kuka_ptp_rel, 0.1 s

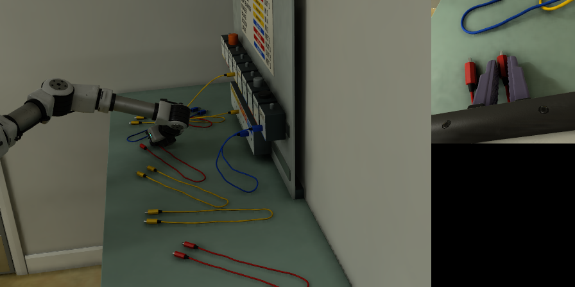R joints -64 96 113 70 119 99 -124, 695 475 15, -35 69 -64, 89 45 0, 14. Torso joints 605. Base. Camera 689 -1371 871, 10 90 -43, 99 -14 -6

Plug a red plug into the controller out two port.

PTP_REL {A1 0.00, A2 0.11, A3 -0.06, A4 -0.08, A5 -0.04, A6 0.01, A7 0.14}
GRIP(0.0)
